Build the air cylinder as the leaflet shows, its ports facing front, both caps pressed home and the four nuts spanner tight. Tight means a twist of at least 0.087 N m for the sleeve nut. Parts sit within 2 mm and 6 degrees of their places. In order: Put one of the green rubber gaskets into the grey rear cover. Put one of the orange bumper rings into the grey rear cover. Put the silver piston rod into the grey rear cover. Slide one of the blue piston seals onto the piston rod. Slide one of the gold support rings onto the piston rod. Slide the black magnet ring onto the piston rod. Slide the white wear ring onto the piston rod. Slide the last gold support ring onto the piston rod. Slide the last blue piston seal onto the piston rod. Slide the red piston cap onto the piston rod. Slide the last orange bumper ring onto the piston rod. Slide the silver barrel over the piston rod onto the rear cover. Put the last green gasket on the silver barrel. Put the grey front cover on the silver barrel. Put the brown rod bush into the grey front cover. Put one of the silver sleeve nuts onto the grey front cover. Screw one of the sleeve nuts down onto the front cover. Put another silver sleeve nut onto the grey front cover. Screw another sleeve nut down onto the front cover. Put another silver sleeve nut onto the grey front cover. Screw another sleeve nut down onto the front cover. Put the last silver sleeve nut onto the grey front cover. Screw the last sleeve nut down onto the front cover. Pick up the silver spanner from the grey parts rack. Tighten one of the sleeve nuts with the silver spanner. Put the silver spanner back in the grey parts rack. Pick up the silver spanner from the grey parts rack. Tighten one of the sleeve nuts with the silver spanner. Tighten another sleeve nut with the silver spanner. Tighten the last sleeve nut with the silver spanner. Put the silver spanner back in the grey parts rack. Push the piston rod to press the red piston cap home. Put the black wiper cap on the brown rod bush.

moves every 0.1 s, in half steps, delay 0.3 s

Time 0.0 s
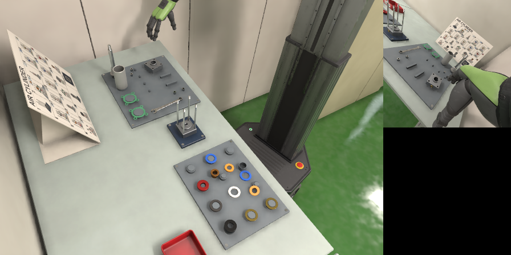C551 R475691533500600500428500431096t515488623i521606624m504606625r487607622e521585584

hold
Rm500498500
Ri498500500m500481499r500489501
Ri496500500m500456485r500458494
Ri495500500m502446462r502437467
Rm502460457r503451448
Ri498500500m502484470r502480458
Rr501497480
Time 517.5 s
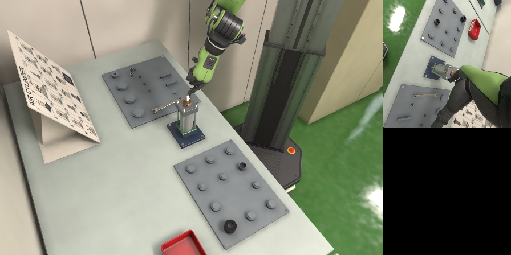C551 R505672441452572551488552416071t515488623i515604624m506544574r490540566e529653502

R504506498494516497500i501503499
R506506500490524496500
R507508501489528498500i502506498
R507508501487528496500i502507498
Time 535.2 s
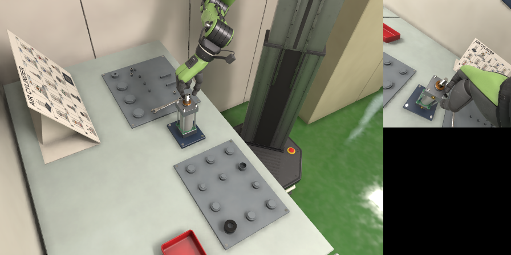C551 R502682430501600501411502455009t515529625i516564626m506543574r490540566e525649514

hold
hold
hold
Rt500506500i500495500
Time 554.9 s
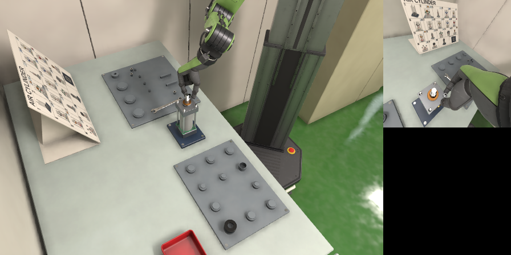C551 R503682430507594467418524553007t515531625i516562626m507545563r490542557e529652503

Rr500499505
Rm500500502
hold
Rr500500501
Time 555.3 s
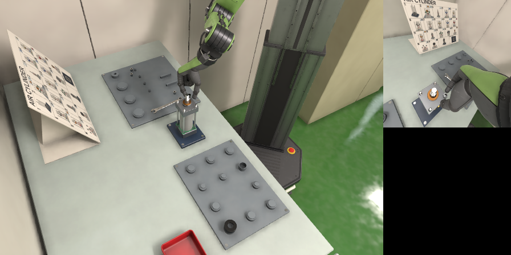C551 R503682430507594467418524552010t515529625i515565626m507544569r490540563e529652503

Rm499500502
R500500500500498500500m499500502
R500498500501492501500m500500502
R500498500503482503500m500500502
R499498499504472504500
R499498499506464505500
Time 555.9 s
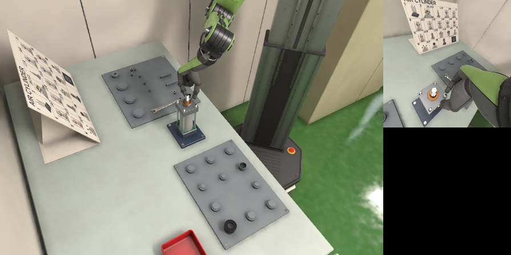C551 R503682430507594468418524552010t515529625i515565626m506543572r490540566e529652503

R499498499507462507500
R500500497507462507500
R500500497507462507500
R500498497509462508500
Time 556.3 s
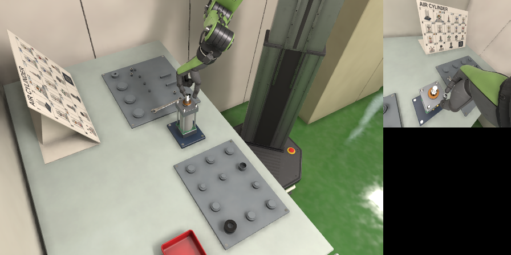C551 R503682430510596473408519534010t515529625i515565626m506543574r490540566e527651506

R501498499509462508500
R501500499509462508500
R501500499509462508500
R501500496510462509500
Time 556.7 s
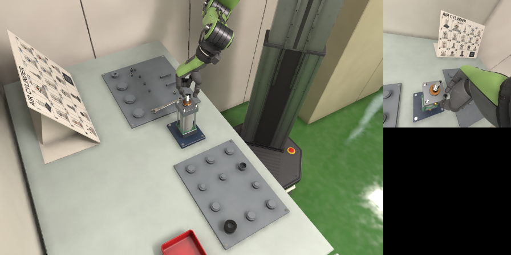C551 R502682430511598482401513508010t515529625i515565626m506543574r490540566e526650509

R501500496509464511500
R503500497509464511500
R503500497509464511500
R503500497509464511500
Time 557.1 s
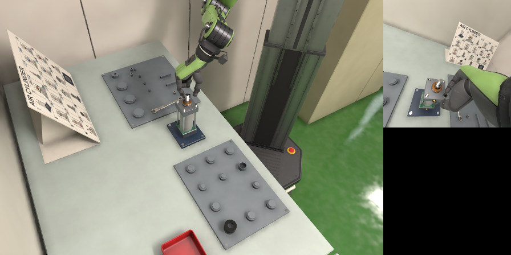C551 R503682430509599491402508485010t515529625i515565626m506543574r490540566e526650511

R501500499508470510500
R503500500505478507500
R501500499502488504500
R501500499501496501500
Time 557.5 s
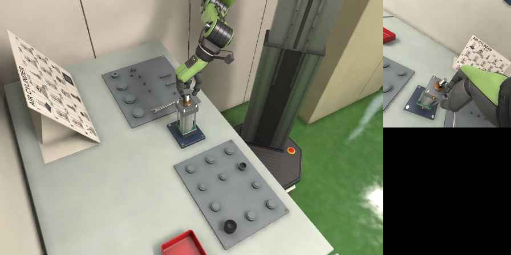C551 R502682430502600500410502457010t515529625i515565626m506543574r490540566e525649514

hold
hold
Rt500506500i501495500
Ri501494500
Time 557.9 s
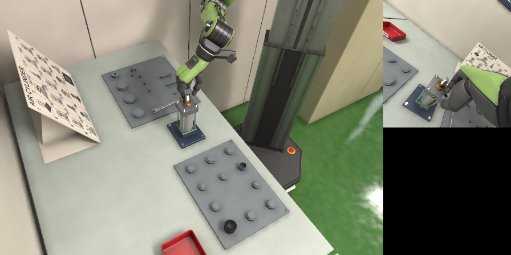C551 R503682430500600502413501450010t515529625i515565626m506543574r490540566e525649514

Rt500507500i501494500
Rt500506500i500494500
Rt500506500
Rt500504499i500496499
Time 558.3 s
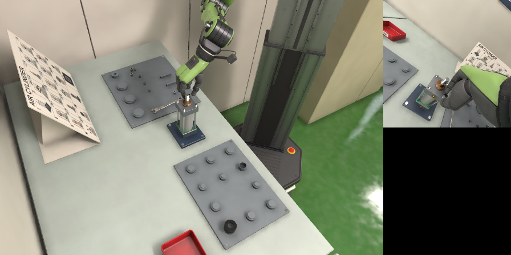C551 R503682430500600502413501450004t515533625i516561626m506543574r490540566e525649514

Rt501509496i502491496m500500499r500500498
R500500500t502514494i503485494m500500497r500500497
Rt502515494i503484494r500500497
Rm500500497r500500497
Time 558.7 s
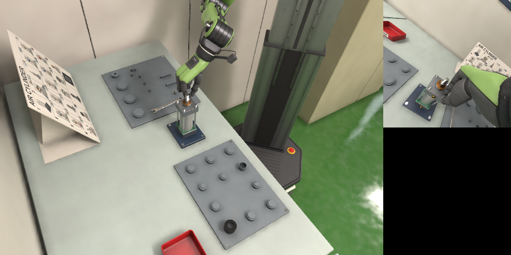C551 R503682430500600502413501450000t515537626i516558627m506543574r490540566e525649514

Rm500500497r500500497
Rm500500497r500500497
Rm500500497r500500497
R500498500500502500500
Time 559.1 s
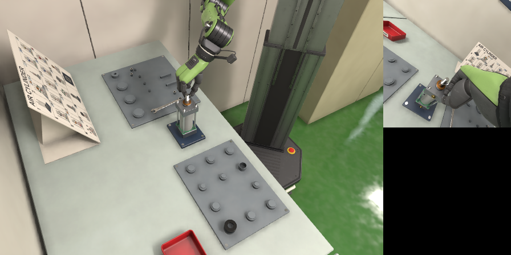C551 R502682430500600502413501450000t515538624i517557626m506543570r490540562e525649514

R500498500497508497500m500500497r500501497
R500498500494516495500
R500500500494526492500i502486495m500500497
R499500501492534490500m500501498r500501499
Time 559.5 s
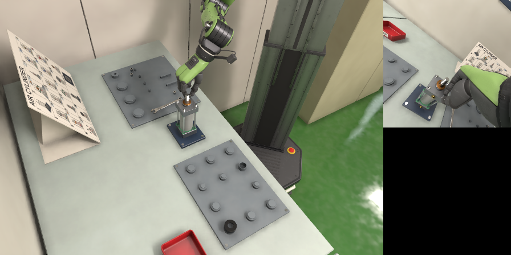C551 R502682430500600502413501451000t515537624i517557626m506544567r490540559e525649514

R500500503491536489500
R500500503491536489500
R500500503491538489500
R500500503491538489500
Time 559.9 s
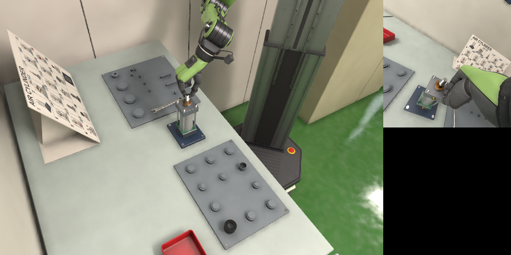C551 R502682430506600496405504470000t514537624i517557626m506544564r490542556e525649512

R500500503491538492500t504515495m500501499r500501500
R502500504491538492500
R503500503491538492500
R501500501491538492500
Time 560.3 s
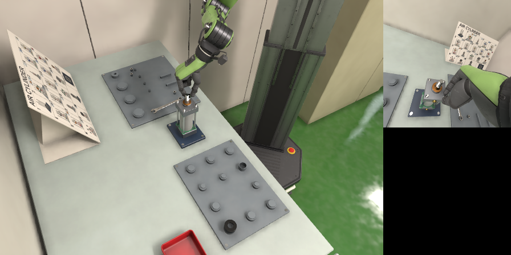C551 R502682430511599487401510496000t514537624i517557626m506545563r490542556e526650510

R501500501493538493500
R503500503493538493500
R504500501493538493500
R504500501493536493500
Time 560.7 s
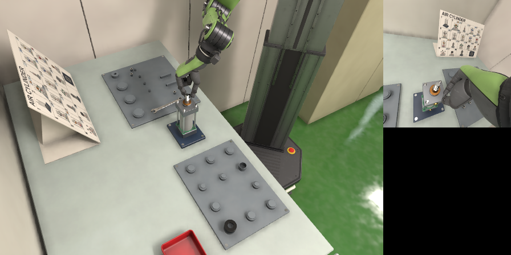C551 R502682430511597477404517522000t514537624i517557626m506546562r490543556e527651507

R504500501494532495500t505515495
R504500501496524496500
R503500500499514499500
hold
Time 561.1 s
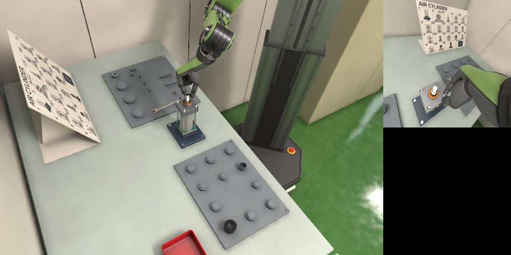C551 R503682430508595469414522546000t514537624i517557626m506546562r490543556e528652504

hold
hold
hold
hold
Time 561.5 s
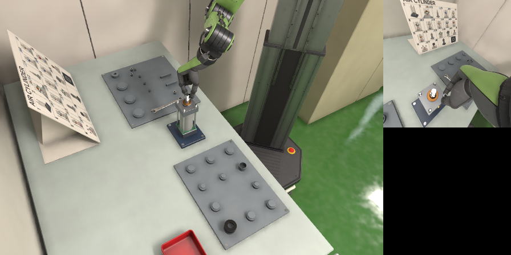C551 R503682430507594467418524553000t516537625i517557626m506546562r490543556e529652503

R504500498
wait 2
Rt502508498i500493498
Rt500499500i500499500
Rt500498500i500501500
R503500497500500500500t500497500i500502500
Rt500497500i500503500
Rt500494500i499506499m500500502r500499502
Rm500498506r500499505
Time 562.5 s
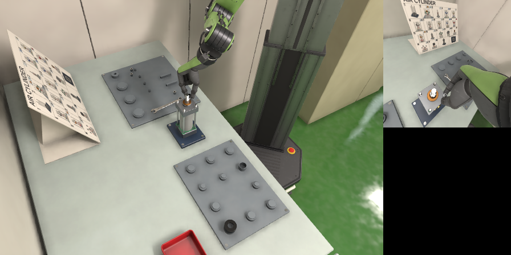C551 R503682430507594467418524553003t515535625i517559626m506546562r490543556e529652503

Ri499503499m500499504r500499505
R501500501t500499500i499500500m500499506r500499506
Rm500501504r500499505
Rm500501504r500499504
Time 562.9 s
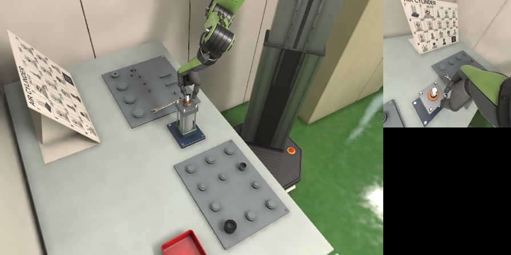C551 R503682430507594467418524553010t515529625i516565625m506544566r490542560e529652503

Rt500501500m500500502
Rm500500502
hold
Rm500500502
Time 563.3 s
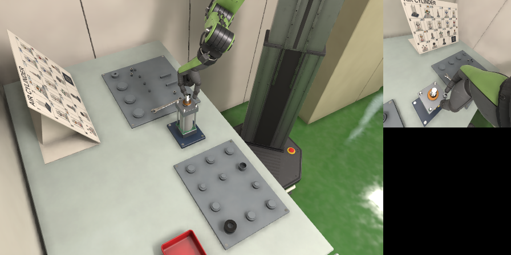C551 R503682430507594467418524553010t515529625i516565626m506544572r490540566e529652503

hold
Rm500499501
R500500500
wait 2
R500500500501490501500
R499498499503480503500
R499498499504472504500
R499498499506466505500
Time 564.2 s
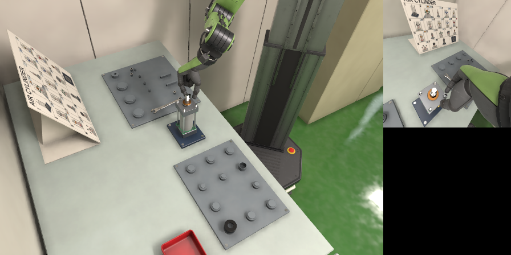C551 R503682430507594468417524551009t515530625i516564625m507543574r490540566e529652503

R499498499507462507500
R500500497507462507500
R500500497507462507500
R500500497509462508500
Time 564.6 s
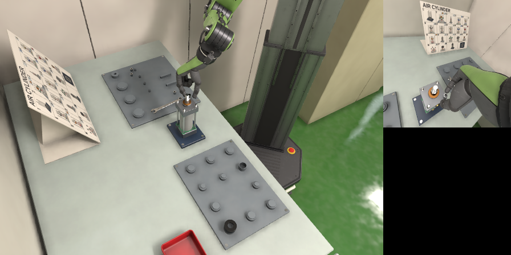C551 R503682430511596474407519531009t515530625i516564625m507543574r490540566e527651506

R501498499509462508500
R501498499509462508500
R503500497509462508500
R501500496510462509500
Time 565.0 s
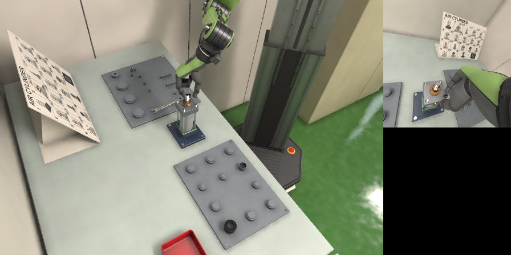C551 R503682430511598483401512505009t515530625i516564625m507543574r490540566e526650509

R501500499509462511500
R501500499509464511500
R503500497509464511500
R503500497509466511500
